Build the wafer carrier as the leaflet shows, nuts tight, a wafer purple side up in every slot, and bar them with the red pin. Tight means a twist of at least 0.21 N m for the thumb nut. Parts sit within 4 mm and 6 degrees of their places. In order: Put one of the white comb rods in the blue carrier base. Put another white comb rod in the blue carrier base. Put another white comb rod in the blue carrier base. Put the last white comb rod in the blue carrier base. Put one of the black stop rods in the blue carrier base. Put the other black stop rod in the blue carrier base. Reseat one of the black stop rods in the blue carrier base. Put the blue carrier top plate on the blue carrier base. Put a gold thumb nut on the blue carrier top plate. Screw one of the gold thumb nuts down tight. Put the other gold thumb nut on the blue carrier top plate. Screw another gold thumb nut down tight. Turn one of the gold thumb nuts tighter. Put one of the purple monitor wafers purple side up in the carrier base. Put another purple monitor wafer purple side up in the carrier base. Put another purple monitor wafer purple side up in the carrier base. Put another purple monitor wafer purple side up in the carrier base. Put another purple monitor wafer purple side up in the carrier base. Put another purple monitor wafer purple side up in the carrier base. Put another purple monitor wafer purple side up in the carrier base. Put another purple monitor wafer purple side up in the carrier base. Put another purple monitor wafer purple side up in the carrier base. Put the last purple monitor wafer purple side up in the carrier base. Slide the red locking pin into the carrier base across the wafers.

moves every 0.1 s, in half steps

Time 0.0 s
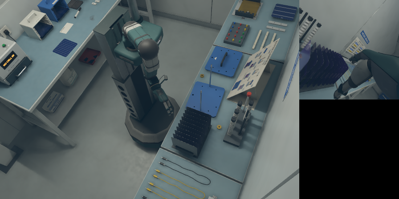C558 R473836432521588457531452418096t515488623i521606624m504606625e461720449

hold
B495500499
B485500497
B477500496
B478500496
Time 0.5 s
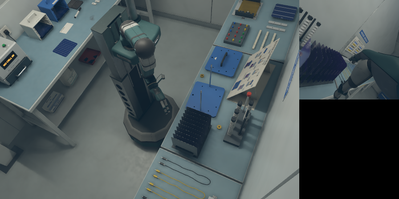C558 R467836435521588457530452417096t515488623i521606624m504606625e456720452

hold
hold
hold
hold
hold
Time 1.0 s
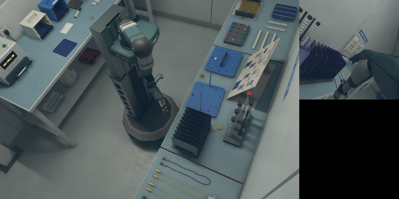C558 R465836436521588457530452417096t515488623i521606624m504606625e454720453

hold
hold
hold
hold
hold
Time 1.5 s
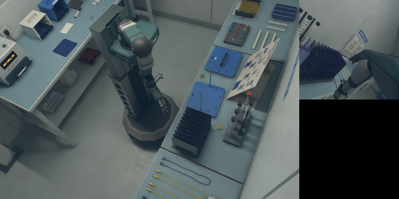C558 R465836436521588457530452417096t515488623i521606624m504606625e454720453

R500506500e500506500
R500522500e500522500
R500538500e500538500
R500546500e501548499
R500548500e501548499
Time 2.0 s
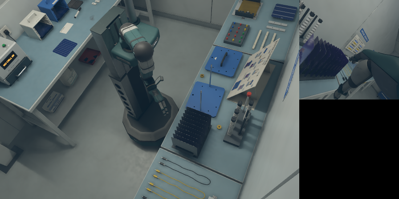C558 R465844436521588457530452417096t515488623i521606624m504606625e454727453

R500540500e499540501
R500524500e499524504
hold
hold
hold
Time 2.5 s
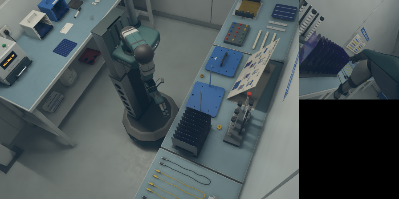C558 R465848436521588457530452417096t515488623i521606624m504606625e454732453

hold
hold
hold
Ri501500500
Ri502500500m501500500
Rm502500500
Rm502500500
Ri501500500
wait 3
R507494498501498499500t500511501i500485501m500488500
R518486495504498498500
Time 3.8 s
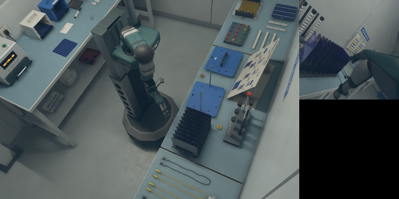C558 R466848436521588457530452417096t515491624i524601625m506603625e454732454

R539478486507494498500t500514501i500488500m500488500
R560472478511492496500t500512500i500490500m500488500
R582466471512490495500t500512500i500488500m500488500
R596462467515490495500t500511500i500489500m500488500
R600462466518490495500t500511500i500490500m500488500
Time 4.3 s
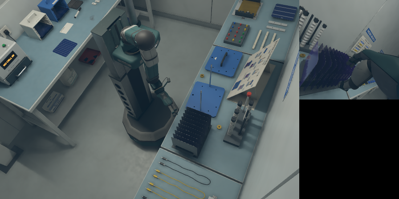C558 R482841430527591468535459415056t515511625i524580626m506583625e457717465

R601462467518492495500t500509500i500495500m500495500
R601462467517492496500t500502500i500497500m500495500
R601462467518494497500t500503500
R601462467518496497500i500497499m500497499
R601462467518496497500t501511498i500494499m500494498
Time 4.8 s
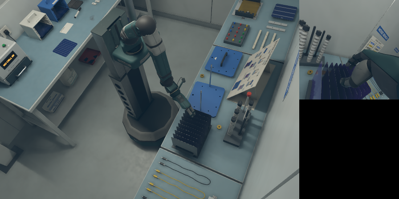C558 R508832421531594484539472412040t515519625i524574625m506574625e460708476

R601460467517498499500t500501500i501500500m500499500
R600460466517498499500i500502501m500501501
R599462467517500499500
R600462468517500499500
R600462468517502499500
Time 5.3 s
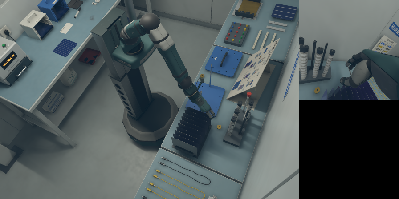C558 R534822413532595500539486409038t515520625i524574626m506573625e465709479

R600460466516502500500
R597464466516502500500
R592468469513502501500
R572480476510502501500
R550492483507502498500
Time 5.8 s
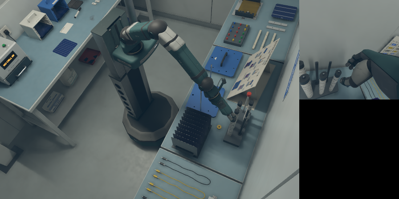C558 R558813405531594511538499407039t515520625i524574626m506573625e474718476

R525508493504502498500
R508516497
R500514500
hold
hold
